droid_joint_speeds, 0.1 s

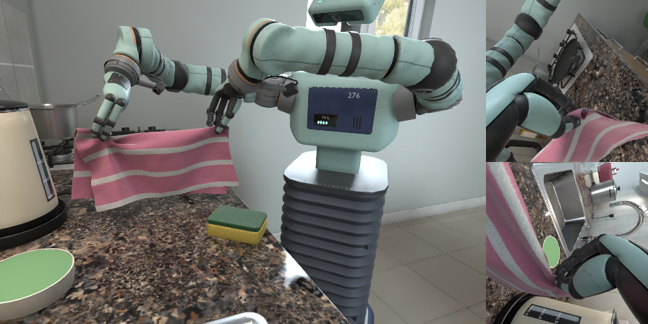R joints 80 77 -55 86 101 -64 -5, 646 -345 166, 35 -28 -89, 71 70 6, 0, tips 14 36 103, 18 47 105, 3 46 105. L joints 109 16 -75 55 -61 71 85, 486 -198 166, 10 -30 -95, 55 81 -20, 0, tips 13 -34 103, 17 -46 104, 4 -46 105. Torso joints 222. Camera 1005 99 266, -87 -40 -28, -42 91 2

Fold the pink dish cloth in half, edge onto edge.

[0.08, -0.19, -0.03, -0.13, -0.09, -0.03, 0.06, 1.00, 0.000, 0.000, 0.000, 0.000, 0.000, 0.000, 0.000, 0.000, 0.000, -0.03, 0.07, -0.01, -0.05, 0.00, 0.11, -0.14, 0.99, 0.000, 0.000, 0.000, 0.000, 0.000, 0.000, 0.000, 0.000, 0.000, 0.000]
